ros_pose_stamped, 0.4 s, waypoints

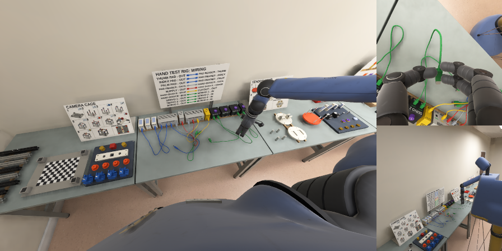R 549 -503 150, 0 0 -100, -60 80 0, 6, tips 0 -16 159, 15 10 160, -15 15 160. Base. Head -12 52. Camera 128 -26 889, 60 -12 -79, -21 -98 -1
pose: {position: {x: 0.5492, y: -0.5029, z: 0.1499}, orientation: {x: 0.314, y: -0.950, z: -0.001, w: 0.002}}
gripper: {position: 0.0058}
thumb: {thumb_x: 0.0000, thumb_y: -0.0157, thumb_z: 0.1586}
index: {index_x: 0.0152, index_y: 0.0105, index_z: 0.1597}
middle: {middle_x: -0.0152, middle_y: 0.0147, middle_z: 0.1600}
base: {forward: 0.0000, left: 0.0000, turn_left: 0.000}
head: {pan: -0.208, tilt: 0.907}

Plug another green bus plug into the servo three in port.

pose: {position: {x: 0.6536, y: -0.5793, z: 0.1180}, orientation: {x: 0.077, y: -0.997, z: 0.007, w: 0.000}}
gripper: {position: 0.0000}
thumb: {thumb_x: 0.0000, thumb_y: -0.0102, thumb_z: 0.1558}
index: {index_x: 0.0152, index_y: 0.0061, index_z: 0.1575}
middle: {middle_x: -0.0152, middle_y: 0.0077, middle_z: 0.1560}
